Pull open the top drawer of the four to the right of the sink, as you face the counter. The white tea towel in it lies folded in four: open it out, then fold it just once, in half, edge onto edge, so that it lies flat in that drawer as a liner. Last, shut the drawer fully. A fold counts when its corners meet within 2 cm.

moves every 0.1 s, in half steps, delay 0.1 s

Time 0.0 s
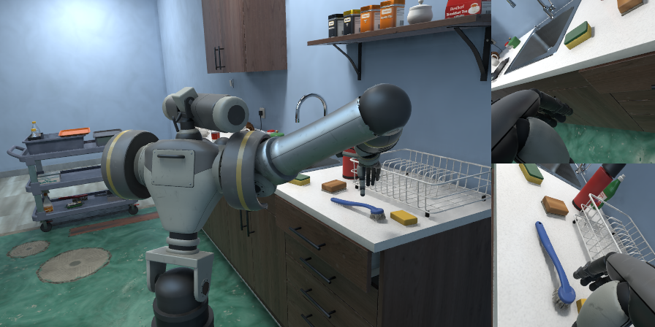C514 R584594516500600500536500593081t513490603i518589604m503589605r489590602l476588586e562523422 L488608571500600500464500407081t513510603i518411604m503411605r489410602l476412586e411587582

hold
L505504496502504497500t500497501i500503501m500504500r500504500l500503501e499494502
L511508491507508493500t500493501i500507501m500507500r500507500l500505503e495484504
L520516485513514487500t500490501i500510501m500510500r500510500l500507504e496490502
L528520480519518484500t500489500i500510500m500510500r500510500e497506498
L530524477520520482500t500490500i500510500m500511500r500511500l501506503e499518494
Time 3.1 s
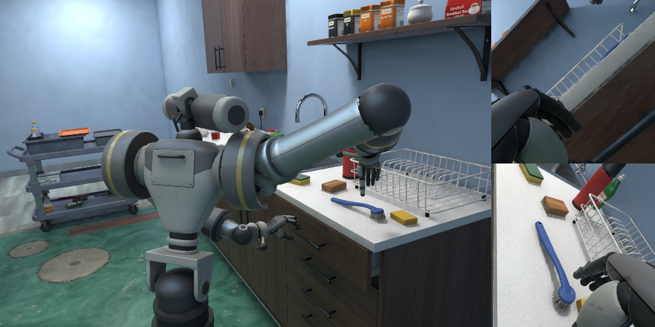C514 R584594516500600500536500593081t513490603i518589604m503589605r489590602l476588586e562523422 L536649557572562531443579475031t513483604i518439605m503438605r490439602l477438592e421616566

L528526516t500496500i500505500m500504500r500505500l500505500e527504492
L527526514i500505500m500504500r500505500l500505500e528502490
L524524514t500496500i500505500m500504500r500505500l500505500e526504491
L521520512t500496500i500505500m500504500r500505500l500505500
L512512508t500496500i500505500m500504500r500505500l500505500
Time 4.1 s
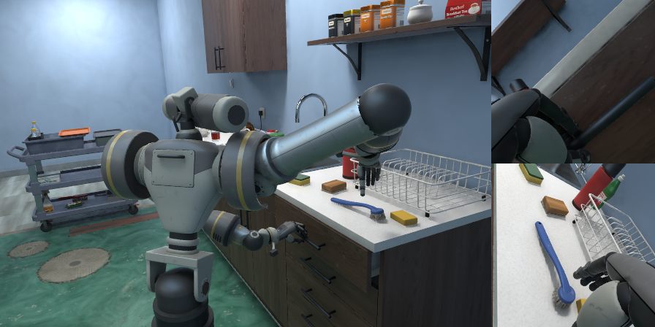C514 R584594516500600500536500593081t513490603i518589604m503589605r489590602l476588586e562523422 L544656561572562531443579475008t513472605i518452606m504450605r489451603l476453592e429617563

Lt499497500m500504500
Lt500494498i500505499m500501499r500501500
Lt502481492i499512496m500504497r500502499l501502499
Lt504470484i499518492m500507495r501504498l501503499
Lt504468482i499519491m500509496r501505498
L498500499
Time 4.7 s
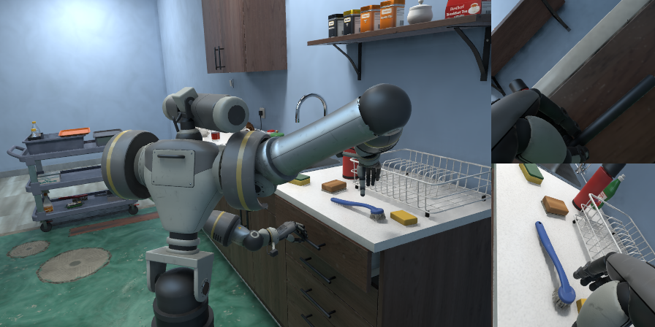C514 R584594516500600500536500593081t513490603i518589604m503589605r489590602l476588586e562523422 L544656561572562532443579475003t513468604i516453605m503452604r489451602l476454592e429617563

L494498498r500503499l502504499
L475498490
L453498480t504470483r500504499l501504499
L431498470
L418500463e432504504
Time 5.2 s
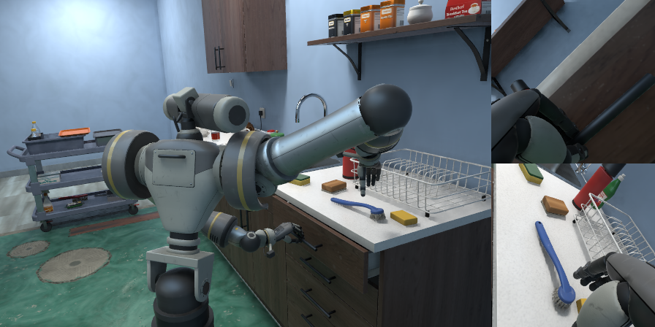C514 R584594516500600500536500593081t513490603i518589604m503589605r489590602l476588586e562523422 L537656559572562532443578476002t513468604i515454605m503453605r489451602l476454592e421618563

L412500462e429500505
L412500462e426502498
L414500463e427502493
L414500463e428498492
L414500463i501518491l500505498e429496490
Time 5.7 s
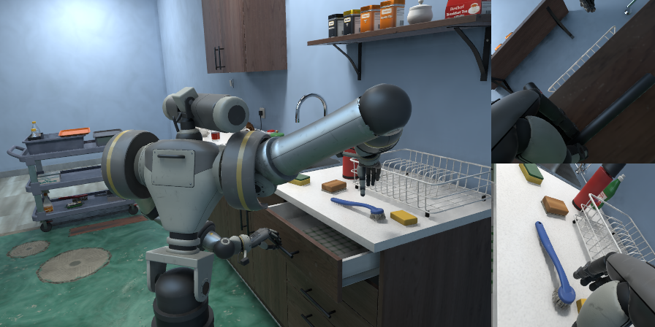C514 R584594516500600500536500593081t513490603i518589604m503589605r489590602l476588586e562523422 L514656548572562532443579476002t513468604i515454605m503453605r489451602l476454592e402618563

L414500463e429494487
L414500463e428492485
L412500462e429490483
L412500462t503470483i499517492e432488482
L414500463e434484479
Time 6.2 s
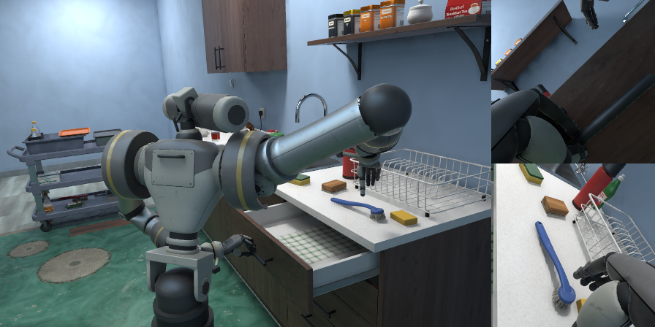C514 R584594516500600500536500593081t513490603i518589604m503589605r489590602l476588586e562523422 L491656538572562532443579476001t513468604i517454605m503453605r489451602l476454592e383616559

L414500463e435482477
L414500463e437480476
L416500464e439478475
L417500465e436476466
L423500467e435476460
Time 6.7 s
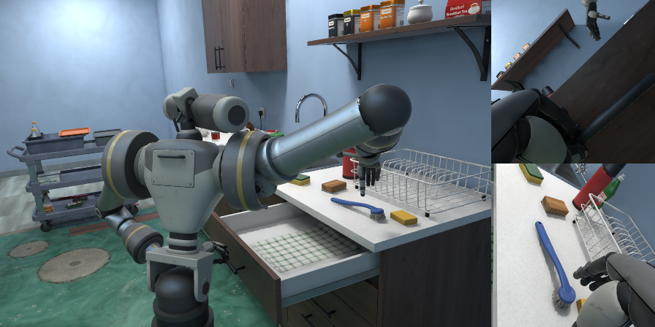C514 R584594516500600500536500593081t513490603i518589604m503589605r489590602l476588586e562523422 L468656528572562532443579476001t513468604i518455605m503454604r489452602l477454592e366610552

L428500470e446476465
L438500474e454476471
L447500478e460478470
L455500481i498515493l498505499e468480476
L463500484
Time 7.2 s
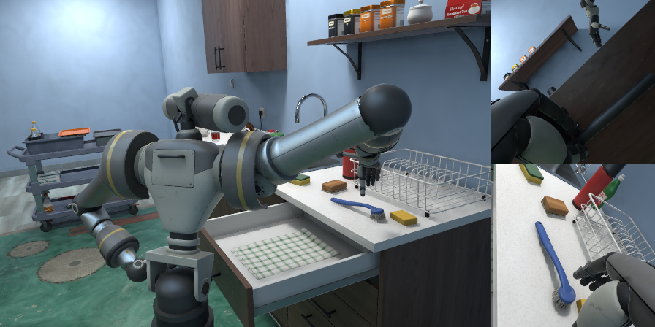C514 R584594516500600500536500593081t513490603i518589604m503589605r489590602l476588586e562523422 L451656521572562532443579476001t513468604i518455605m503454604r489452602l477454592e354604544

L477500491
Lm501506497l499504499
hold
hold
R500498500 L500502500
R500492500
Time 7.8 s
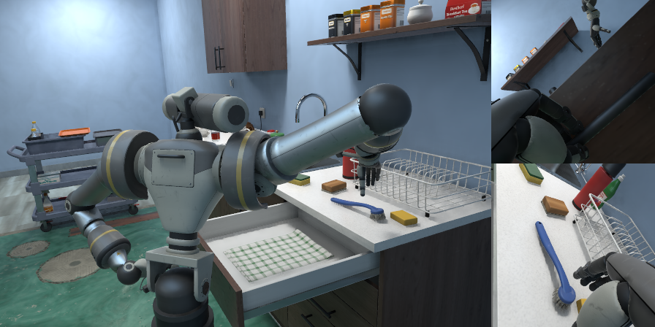C514 R584594516500600500536500593081t513490603i518589604m503589605r489590602l476588586e562523422 L447656519572562532443579476000t513468604i521456605m503455604r490453601l476454592e353603543

R498484499e503496492 Lm501505497l500504499e505492496
R498478499503500499500e508494488 Le507486493
R499474497e511492488 L500502500e508484491
R499472497e514490490 Lm500504498l501505498e510482490
R500468500e514488490 Le511480488
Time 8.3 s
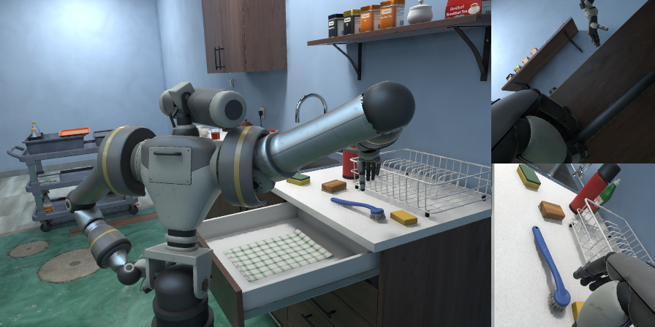C514 R584588516500600501536499593081t513490603i518589604m503589605r489590602l476588586e564521419 L447656519572562532443579476000t514468604i521456605m504455604r490453601l476454592e354600541

R500462500e514488490 Le513478487
R500460500e515486493 Le516478487
R500460500e515486493 Le517476485
R500462500e515486493 Le517476485
R501462503e512486496 Li495515493l502506498e517476485
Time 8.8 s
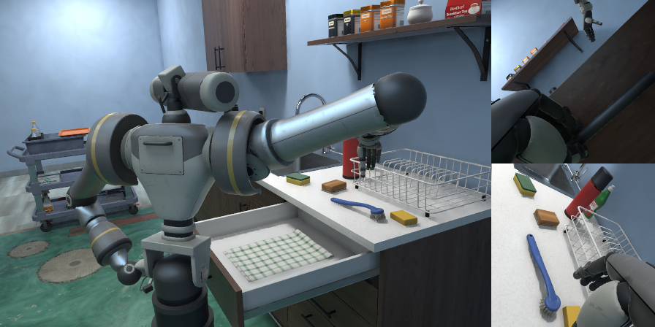C514 R584577516500600501536499593081t513490603i518589604m503589605r489590602l476588586e568517417 L447656519572562532443579476000t514468604i521456605m504455604r490453601l477454592e358594537

R501464503e511486498 Le517478485
R501466503e509486497 Le517478485
R500468500e508486498 Le516480487
R500472500e507488500 L499500502e513484487
R501478503498500499500e506488502 Le511486491
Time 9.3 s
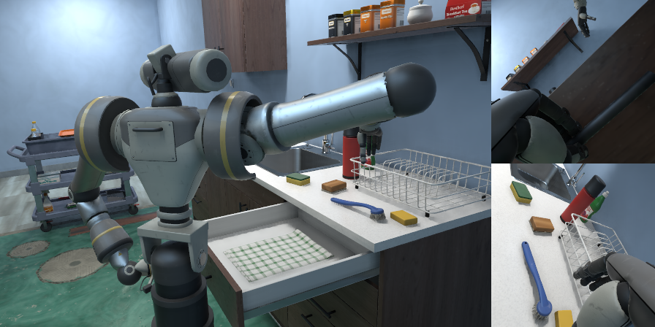C514 R584568516500600501536499593081t513490603i518589604m503589605r489590602l476588586e570513416 L447656519572562532443579476000t513467603i519456605m504455604r490453601l476454592e363588533

R501484503e504488505 L501498503
R499488502
hold
R500498500499500502500
R502498501
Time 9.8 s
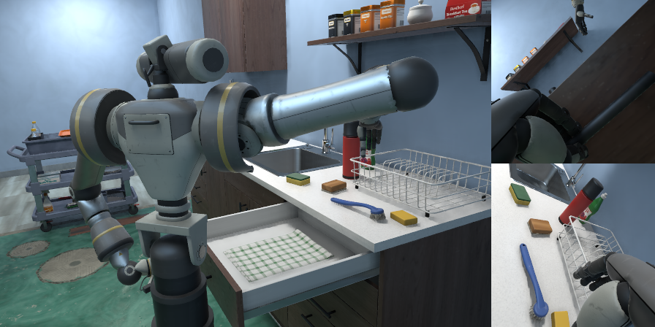C514 R584565516500600500536500593081t513490603i518589604m503589605r489590602l476588586e571512416 L447656519572562532443579476000t513467604i519456605m504455604r490453601l477454592e364587532

hold
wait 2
Rr500498500
Ri501500500m501500500r500479500l501492504
Ri502500500r501454487l503466504
Rm502500500r502451465l506448486
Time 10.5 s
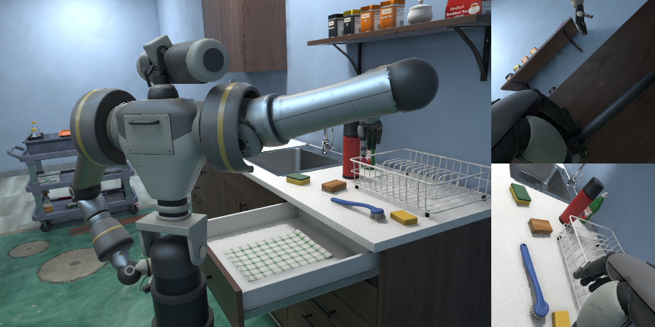C514 R584565516500600500536500593081t513490603i518589604m504589605r490575603l477582589e571512416 L447656519572562532443578476000t513467604i519456605m504455604r490453601l477454592e364587532

Rr502469455l505458463 Lt504471484i497515492m500503499l503507497
Rr501491471l502481464
Rr500499488l500498479
Rr500500496
Rr500500498
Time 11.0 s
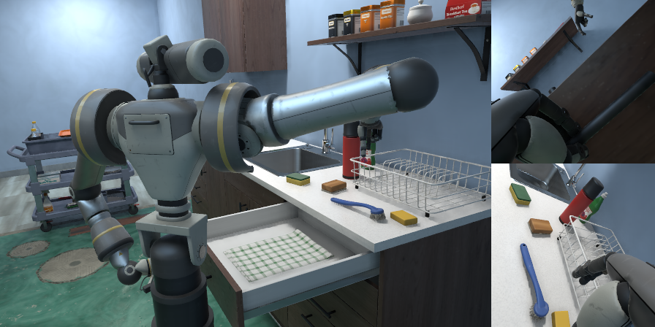C514 R584565516500600500536500593081t513489603i520589604m505589605r491534558l482532552e571512416 L447656519572562532443578476000t514467604i518457604m504456604r490453601l477454591e364587532

R496500502502500501500r500500499l501500498
R490502508504500505500
R480502515508498510500
R469504520513496516500
R460502526517496521500
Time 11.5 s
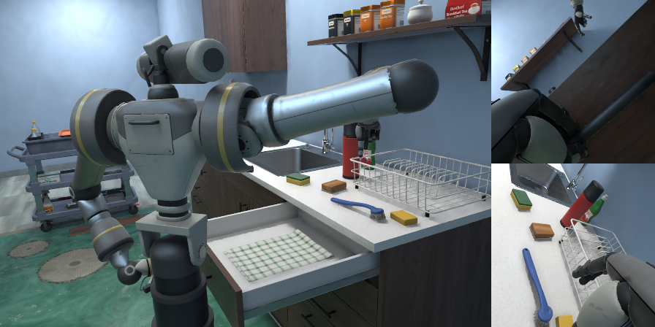C514 R581565519494600504535498593081t513489603i520589604m505589605r491534556l482533550e571514417 L447656519572562532443578476000t514467604i518457604m504456604r490453601l477454591e364587532

R450498534520498528500e507512507
R442496538522498535500
R437492542526498540500
R433484544530500545500
R431474545532502549500
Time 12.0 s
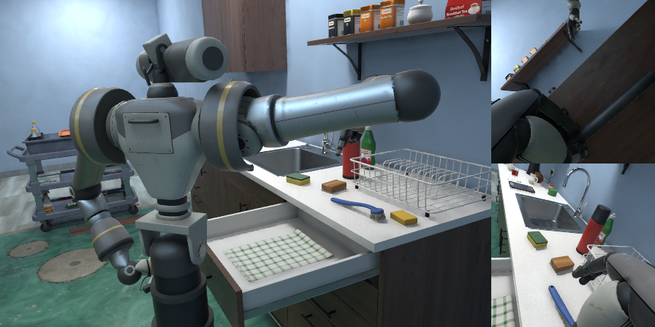C514 R565563529464590525536489593081t513489603i520589604m506589605r491534556l482533550e573519419 L447656519572562532443578476000t514467604i518457604m504456604r490453601l477454591e364587532

R429464546533506554500
R435456545534508560500
R443450544535510565500
R454444542532514570500
R468444539529518574500
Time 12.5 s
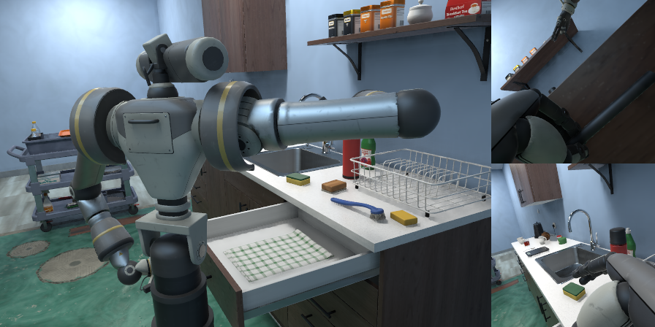C514 R546550542427545552551484585081t513489603i520589604m506589605r491534556l482533550e576529423 L447656519572562532443578476000t514467604i518457604m504456604r490453601l477454591e364587532

R482446536527522577500
R499456536523528584500
R518470537515532591500
R537494538509536596500
R549522541500538599500e502552550
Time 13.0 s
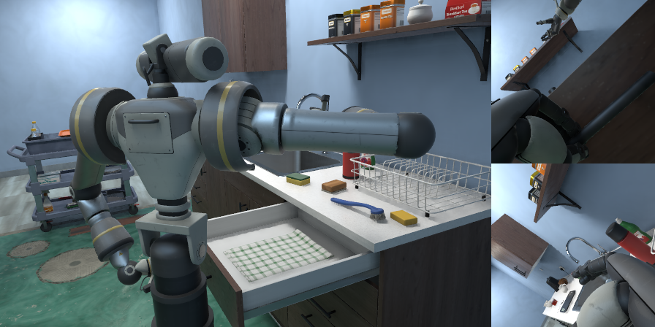C514 R546536553437474573571519568081t513489603i520589604m506589605r491534556l482533550e578542432 L447656519572562532443578476000t514467604i518457604m504456604r490453601l477454591e364587532

R553550543491538601500 Lt503471484i498513494l502506498
R546576546484536601500
R533600547478532599500e493554563 L500498500i498514493
R519612547473530596500e488548567
R500620546469528595500e483548571
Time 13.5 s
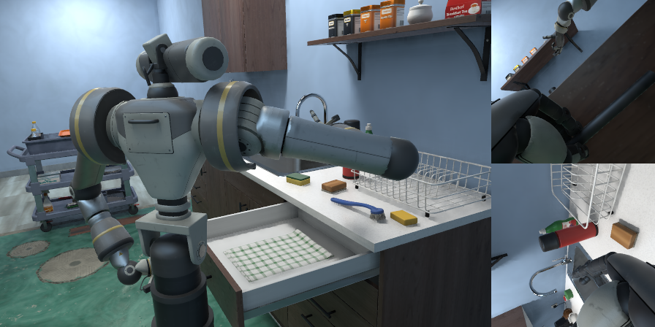C514 R561555566505456590539583539081t513489603i520589604m506589605r491534556l482533550e576556449 L447656519572562532443578476000t514467604i517456604m504456604r490453601l477454591e364587532

R477624540467528594500e479546573 Li501512495
R456624535465526590500e475542575 L499498502i502511495
R436616529462524583500e471536574
R418606521458524578500e468532575
R403594511455522573500e465526573
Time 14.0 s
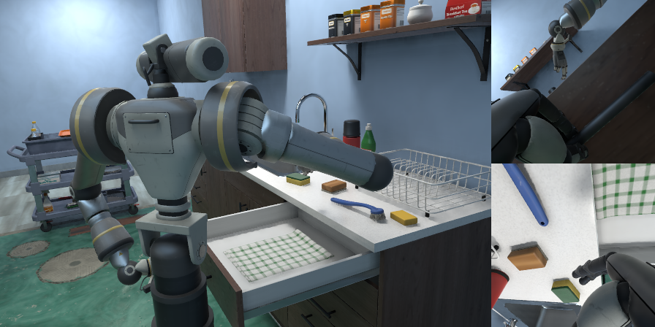C514 R551590576546510588465593507081t513489603i520589604m506589605r491534556l482533550e569568469 L447656519572562532443578476000t513467604i515456604m504456604r490453601l477454591e364587532

R393580504454518568500e462524569
R387564495454516560500e462520566
R385550487451514554500e461516563
R386534482452512549500e459510559
R388522479453510543500e460508555
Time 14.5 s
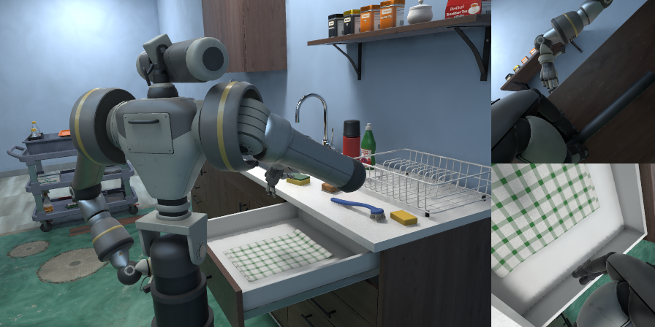C514 R520611574535570562418555484081t513489603i520589604m506589605r491534556l482533550e558573487 L447656519572562532443578476000t513467604i515456604m504456604r490453601l477454591e364587532

R394510474455506537500e460506550
R403502472456504533500e462506544
R413494474459502528500e464502541
R423490474463500523500e466500535 Lt502471484i502512494l501506498
R432486475468500519500e470500530
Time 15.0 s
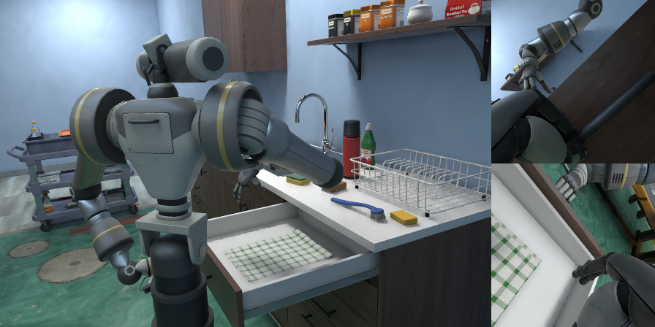C514 R493613566510596525405517473081t513489603i520589604m506589605r491534556l482533550e548574499 L447656519572562532443578476000t513467604i515456604m504456604r490453601l477454591e364586532

R443484478471500517500e473500525
R452484482477498513500e478500521 Lm500502499
R464486485480498511500e480500518 Lm500501499l500506498
R472490488485498507500e487500513
R481492492489498505500
